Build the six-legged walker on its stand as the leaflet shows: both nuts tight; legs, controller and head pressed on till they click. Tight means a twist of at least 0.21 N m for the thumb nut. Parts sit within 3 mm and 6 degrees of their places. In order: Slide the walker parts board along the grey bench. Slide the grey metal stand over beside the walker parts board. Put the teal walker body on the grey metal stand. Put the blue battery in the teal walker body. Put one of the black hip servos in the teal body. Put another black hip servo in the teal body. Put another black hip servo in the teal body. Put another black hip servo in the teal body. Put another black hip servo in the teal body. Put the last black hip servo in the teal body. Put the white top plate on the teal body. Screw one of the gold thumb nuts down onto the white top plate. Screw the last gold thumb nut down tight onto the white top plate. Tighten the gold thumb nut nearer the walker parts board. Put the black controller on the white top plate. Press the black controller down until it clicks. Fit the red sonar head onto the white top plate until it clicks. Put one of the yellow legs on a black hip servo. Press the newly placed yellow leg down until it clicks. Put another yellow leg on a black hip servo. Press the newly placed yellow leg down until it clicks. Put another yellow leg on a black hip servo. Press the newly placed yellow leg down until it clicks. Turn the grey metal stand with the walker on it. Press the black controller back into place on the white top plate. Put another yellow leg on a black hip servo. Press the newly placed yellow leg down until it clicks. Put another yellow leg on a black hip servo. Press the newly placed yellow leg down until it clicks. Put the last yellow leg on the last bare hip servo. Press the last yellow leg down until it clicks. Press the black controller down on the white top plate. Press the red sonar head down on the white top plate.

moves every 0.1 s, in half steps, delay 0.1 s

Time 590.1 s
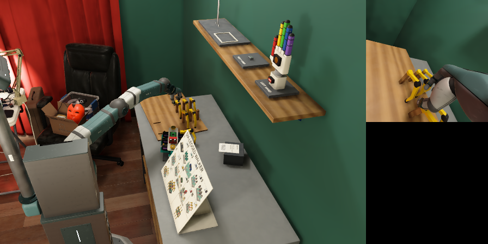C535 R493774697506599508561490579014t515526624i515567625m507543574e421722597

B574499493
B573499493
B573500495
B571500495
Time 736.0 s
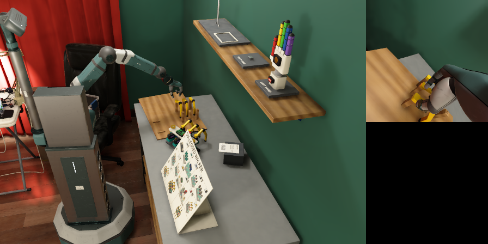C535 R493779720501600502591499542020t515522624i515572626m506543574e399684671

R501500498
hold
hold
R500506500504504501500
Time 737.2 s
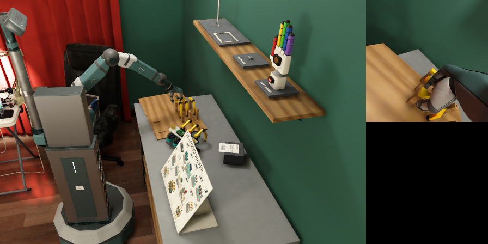C535 R494789720499600506593498536020t515522624i515572626m506543574e402688672

Rt500505500i499494500
hold
Rt500505500i500493500
Rt500505500i501493500
Rt500504500i501493500
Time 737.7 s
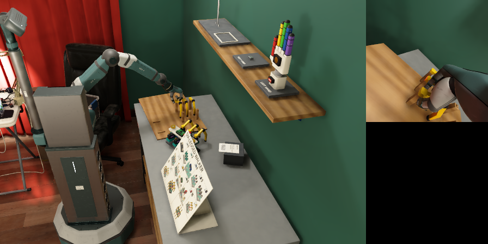C535 R494789720500600506593498536013t515527624i515566626m506543574e402688672

Rt500504500i501493500
Rt500501500i500497499
Rt501511497i502486495m500500499
R500500500t502523491i504476489m501500497
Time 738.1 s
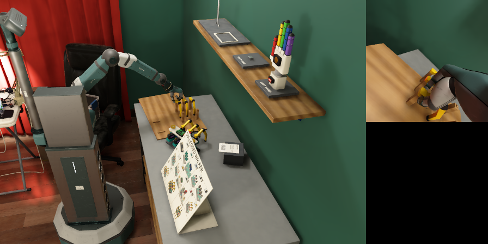C535 R494789720500600506593498536008t515529625i516561627m506543574e402688672

Rt503531487i506469485
Rm500500497
Rm500500497
Rm500500497
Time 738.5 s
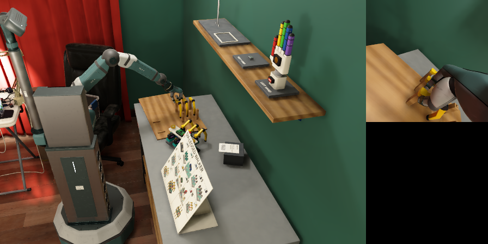C535 R494789720500600506593498536005t515531624i516559625m507543571e402688672

Rm500500497
hold
R500498500m500500497
R500492500
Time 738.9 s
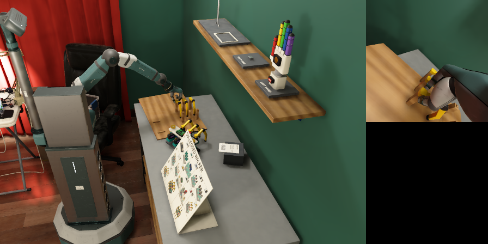C535 R494789720500600506593498536005t515531624i516559625m507544567e402688672

R500482500
R498470499t504530487m500501497
R496464494
R484472473500504500500
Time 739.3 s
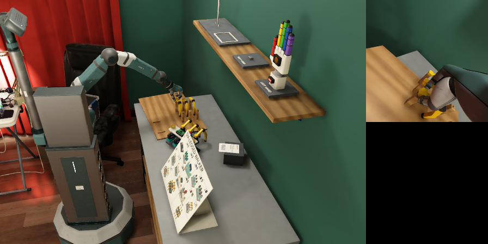C535 R494784720500600506593498536006t515531624i516559625m507544564e401686671

R469486449500506500500
R457494433500508500500
R457500428499508502500
R467516442499508502500
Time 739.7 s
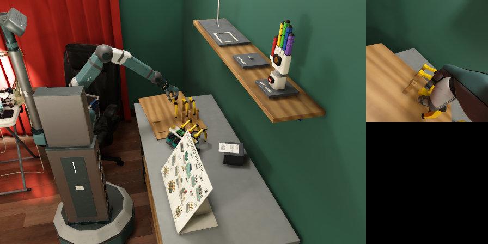C535 R486781709500600507595498531006t515531624i516560626m507545563e395679666

R479532461
R491536482
R498530493
R499518497
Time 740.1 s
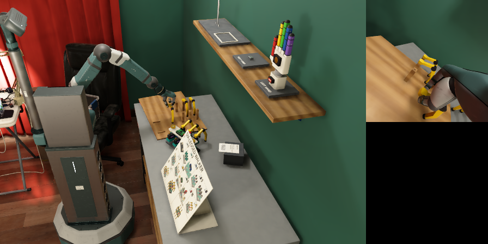C535 R483787702500600506596498528006t515532624i516560626m507545563e394677663

R501508498500500500500
hold
hold
R504500501504506501500t503527489i505472487
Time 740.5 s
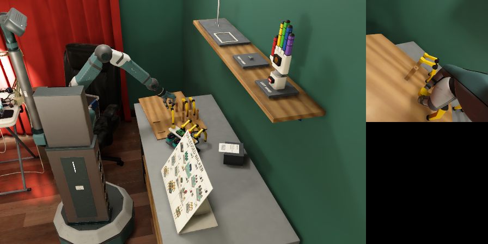C535 R483789702500600506596498528006t515532624i516560626m507545563e395678663

R508500501508512503500t503520493i504479492
R513500500514518503500t502516495i503483494
R517500499516524501500t502513496i501485495
R521500501520526503500t502510497i499487495
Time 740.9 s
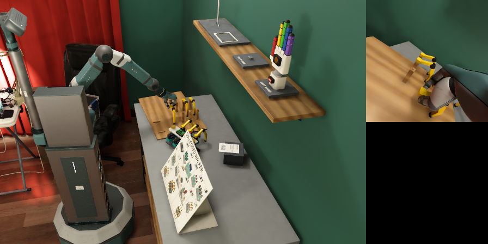C535 R485789702499599513598498518006t515531624i518560626m507545563e396679663

R522500499523528501500t502509498i500489497
R520502496523530500500t502508498i501490497
R519502494523530500500t502508498i501492498
R519502494524528498500t502507498i501493498
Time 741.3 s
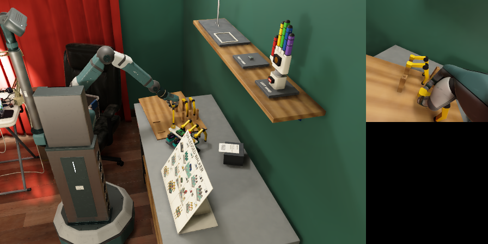C535 R489789702503595530600498497008t516530624i516560626m507545563e398680663

R520502492527528496500t501507498m500500501
R518502491527528496500
R516502491527526494500t500506499i500493498m500500502
R514502490526524492500i500494498
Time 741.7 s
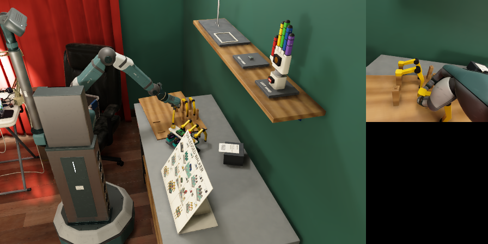C535 R494789702513588546597499476008t516530624i516560626m507545564e400682662

R514504490527522490500
R511504491525520489500m500500501
R507506492522516491500
R504508495517512493500
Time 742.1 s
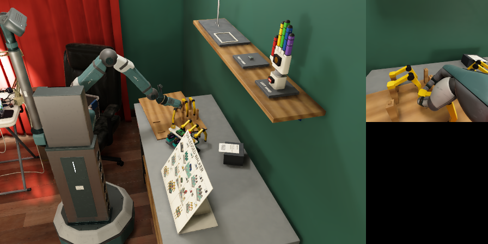C535 R497788700527577558592498461008t514529625i515560626m507545564e401683662

R501510498514508496500t503507498
R499512502
R497512503504502499500
hold
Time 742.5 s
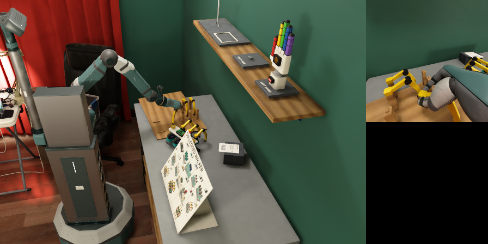C535 R498788699532572562590498456009t514529624i515560626m507545564e402684661

R496512505
Rt503510498i501492498m499499503
Rt504520494i503483494
Rt505530489i505473488m500500502
Rt506532487i506471486m500500501
Rt506532486i506470485m500501500
Ri506470486
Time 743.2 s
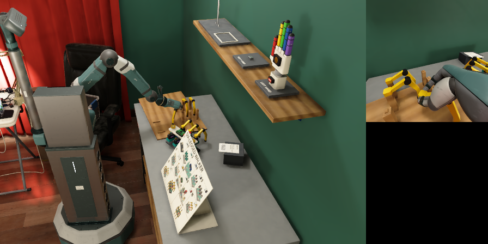C535 R498788699532572562590498456007t515530624i516559626m507545564e403684661

hold
R496510507t505531487m500499500
R496502507
R496492505
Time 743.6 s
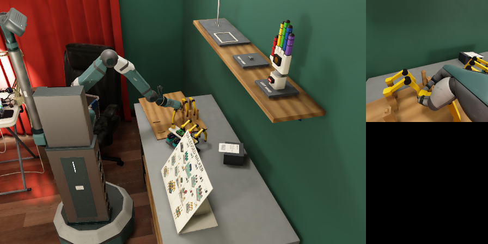C535 R498788699532572562590498456007t515531624i516559626m507546563e403684661

R498476506
R498464506t504529488i505473487
R499462504t504528489i505473488
R499468502i505473487
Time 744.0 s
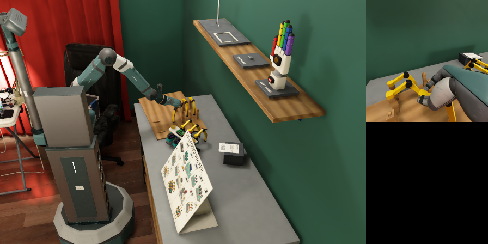C535 R498784699532571563590499456006t516531624i516559626m507545563e400682661

R499482502t504529488i505472487
hold
Rt504530487i506471486
Rt504531487i506471486
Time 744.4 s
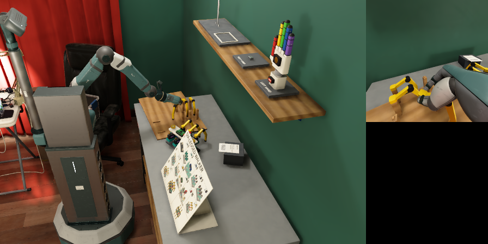C535 R498779700532571563590499456006t516531624i516559626m507545563e398679660

Ri506470486
Ri506470485
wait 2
R500482500
R500460500
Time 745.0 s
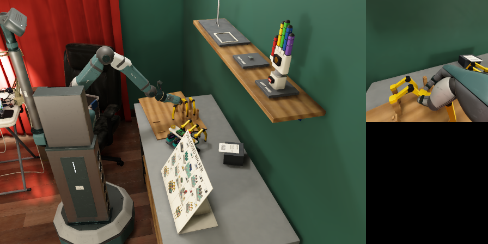C535 R498779700532571563590499456006t516531624i516559626m507545563e398679660

R498440499
R499426497
R494416485498502499500
R485418470
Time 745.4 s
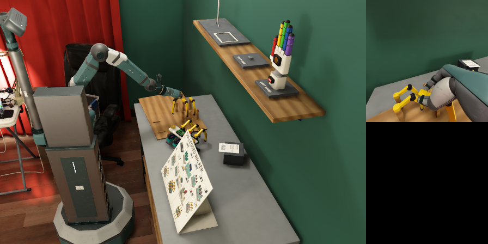C535 R498766699532571563590498456006t516531624i516559626m507545563e391674658

R471444444496506501500
R459472421496510501500
R454490411496510501500
R453498408493512502500
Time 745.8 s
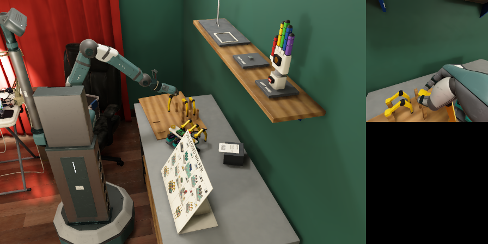C535 R491755686536572559587497451006t516531624i516559626m507545563e380666652

R452502405493512502500
R453502404493514502500
R457502403493514502500
R462504400493516502500
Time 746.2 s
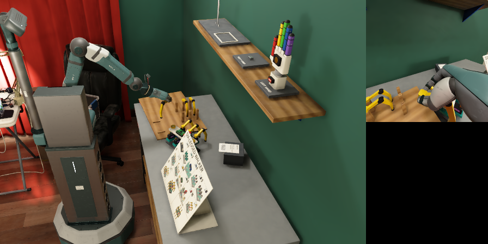C535 R481755666540575552582495443006t516531624i516559626m507545563e369662647

R475508399493516502500
R491512396492516504500
R512520396492516504500
R530526400492514504500
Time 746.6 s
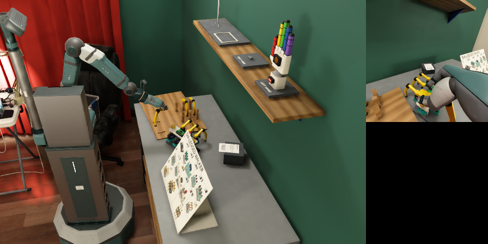C535 R477757645545578543575494434006t516531624i516559626m507545563e365661643

R544528409492512504500
R551528418492510504500
R553526425495508502500
R554526428495508502500
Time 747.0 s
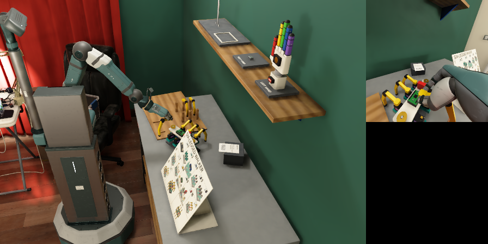C535 R486763627545581536570492429006t516531624i516559626m507545563e375664639

R554526430495506502500
R554528430493506502500
R550534435496506501500t503531486
R543542441496506501500
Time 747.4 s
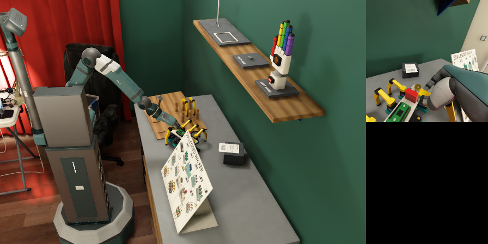C535 R498768613545584531567491426006t516531624i516559626m507545563e387670633

R529552457
R515558475
R506552489498500499500
R501540496
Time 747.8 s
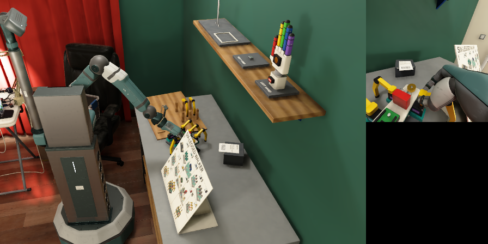C535 R504780606545584529566490425006t515531624i516559626m507545563e397678628

R499522497
hold
hold
hold
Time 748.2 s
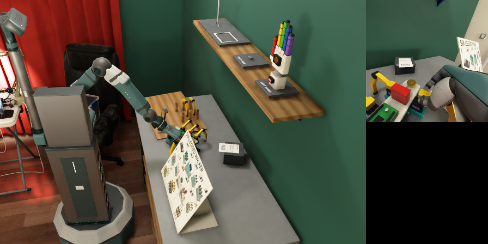C535 R504784606545584528566490425006t515531624i516559626m507545563e399681627

hold
R497504501501502498500
R495508502504504495500
R495510502
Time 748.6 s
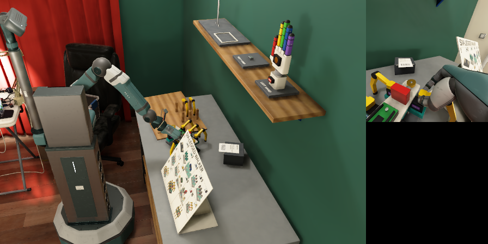C535 R503784606547584529565490425006t515531624i516559626m507545563e400681627

R497512501501502496500
R500510500
R503504499
R502500501
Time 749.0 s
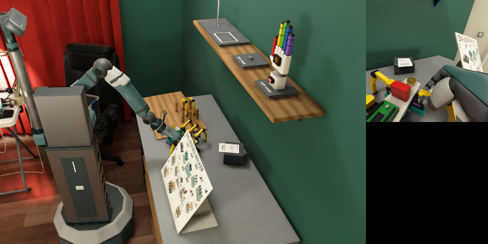C535 R503786606549582529564489424006t515531624i516559626m507545563e401682627

R499500502
R497500501
R496500501
R496500499
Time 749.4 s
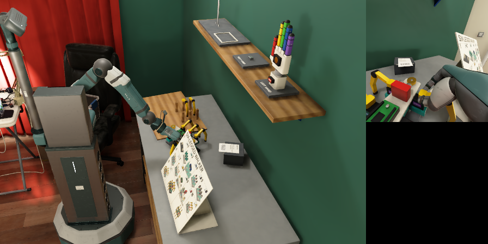C535 R503786606549582529564489424006t515531624i516559626m507545563e401682627

R499500497
hold
R503500499
hold
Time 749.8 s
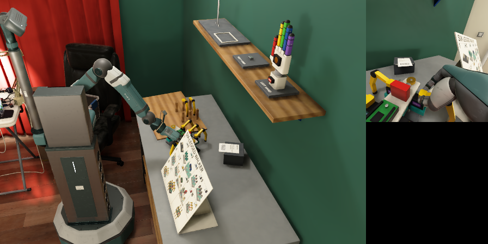C535 R503786606549582529564489424006t515531624i516559626m507545563e401682627

R502502501
hold
R499502502
R497506501
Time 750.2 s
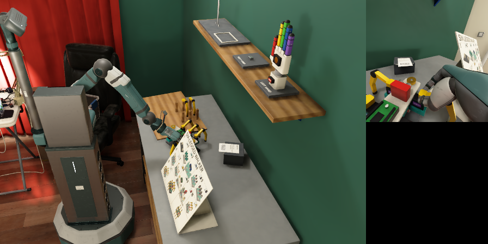C535 R503787606549582529564489424006t515531624i516559626m507545563e401682627

R498510499
hold
R500502500
hold
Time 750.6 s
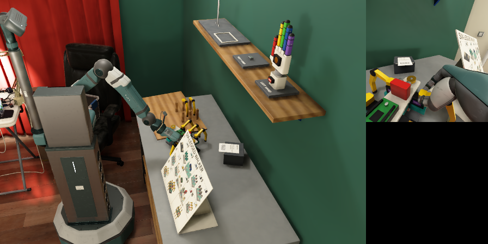C535 R503788606549582529564489424006t515531624i516559626m507545563e401683627

hold
Rt502516495i503484494
Rt500499500i500499500
Rt500498500i500502500
Rt500496500i499504500
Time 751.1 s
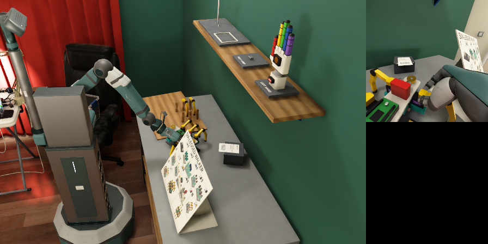C535 R503788606549582529564489424007t515530624i516560626m507545563e401683627

Rt500493500i499509499m500500502
Ri499509499m500497504
Rt500498500i500505499m500499507
Rt500501500i500501500m499500506
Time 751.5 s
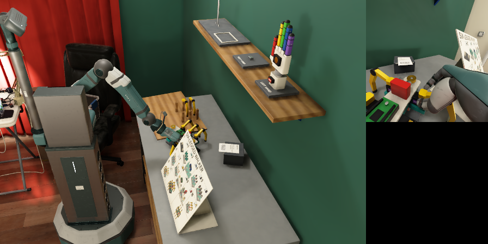C535 R503788606549582529564489424017t515524624i515568625m507544565e402683627

R500490500i500498500m499501506
R500472500m500500504
R500464500497496503500t500504500i500495500m500500503
R502470501490490509500
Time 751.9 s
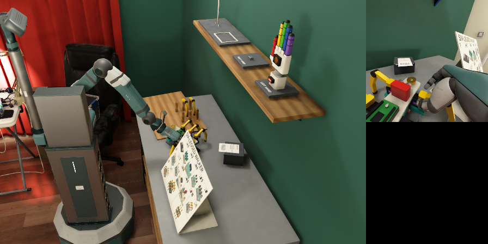C535 R503786606549582529564489424016t515525624i515569625m506543572e400682627

R503484503485486514500t500504500i500495500
R503490503482482515500t500503500i500495500
R503494503482482515500t500503500i500495500
R503496503484480516500t500503500i501495500
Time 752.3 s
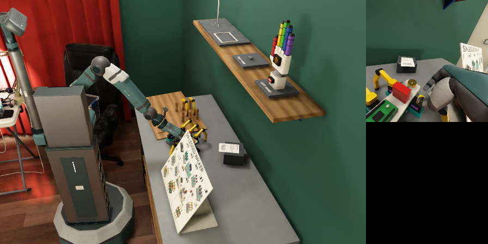C535 R503781606539589525572488431009t515529624i515563625m506543574e398680628

R503500503483480518500t500503500i501495500m500500501
R503498503483480518500t500503500i501495500
R503498503484478516500t500504500i500495500
R503498503482478515500t499498500i500495500
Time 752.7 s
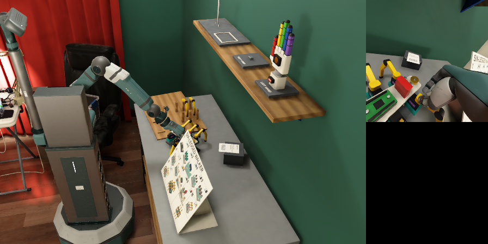C535 R503781606524595518582490444003t515533624i516557626m506543574e398680629

R503498503484478516500i500495499
R501498503485478514500t500503499m500500499
R501498503485478514500t500505500i500498500m500501500
R503498503487478514500
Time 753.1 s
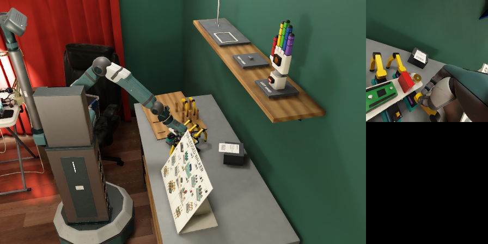C535 R503781607511599509591493460000t515532624i517551625m506543574e400681629

R503504503489482513500t500503501i500499500
R501512503492486510500t500504501
R499518502494490506500t500505500
R499522502t500506500m500499500
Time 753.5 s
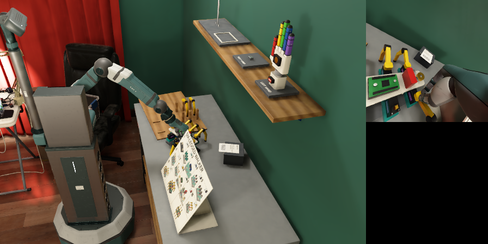C535 R503782607501600501596499473000t515537625i517551625m506544574e402683629

R498520499500500500500t500506498i501494498m500499499
R493518496i501494498m500500497
R493524496t501509496i502490496m500500497
R494530498t502514495i503486495m500500497
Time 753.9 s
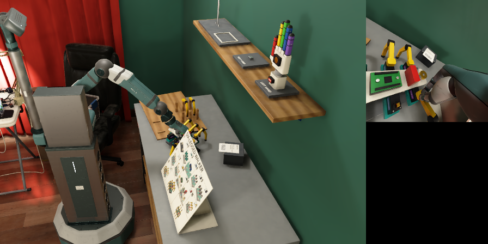C535 R503785606501600500597499475000t515539625i517551625m506543573e403684629

R496536499m500500497
R497542501t500515495i501487495m500500497
R499544502m500500497
Rm500500497
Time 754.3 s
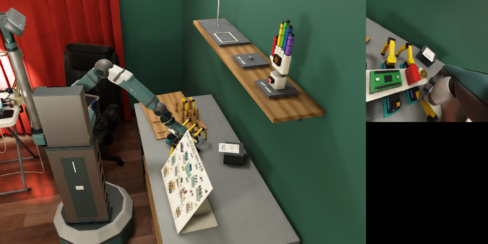C535 R502785606501600500597499475000t515539625i520547625m506544569e403684628

Rt503507499i500501500m500500497
Rt504517495i502489495
Rt503506499i500501500m500501500
Rt502503500i499503501m500500504
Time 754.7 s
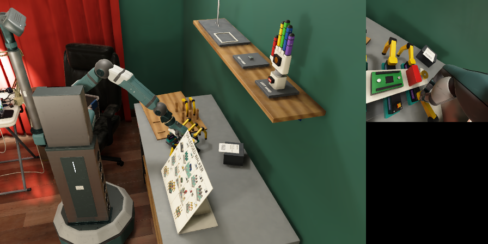C535 R502786606501600500597499475000t513539625i518548624m506544566e403684628

Rm500500506
R496534499t503518494i501490496m500500503
R497522497m500500497
R497506497i503487494m500500497
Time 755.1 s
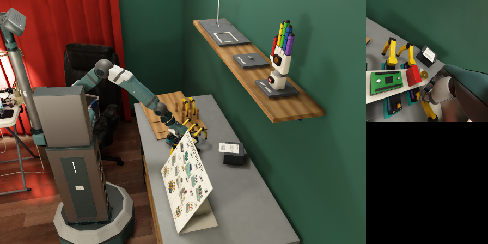C535 R503785606501600500597499475000t513539625i517548624m506544571e403684628

R497488497m500500497
R497466497t503514495i502490496m500500499
R499448497t503502498i500502500m500500502
R499448508t503487500i498520502m500500506
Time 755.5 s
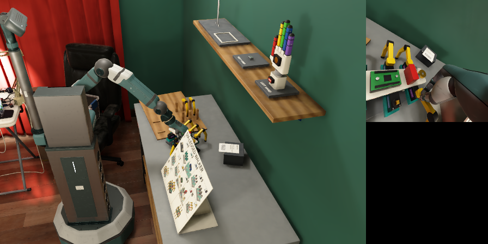C535 R502782606500600500597500475000t513540625i517549625m506544567e401682629

R501456528500496500500t502482500i498521501m500500506
R502470558500492500500t501485500i498518500m500500505
R503488585503488499500m500500502
R503500602503486499500
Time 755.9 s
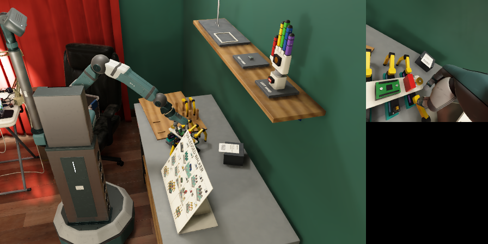C535 R502773612500600500597500478016t515525625i515568626m506544573e397678632

R503504609503484499500
R504504611502484501500
R504504611502484501500
R504504611503484499500
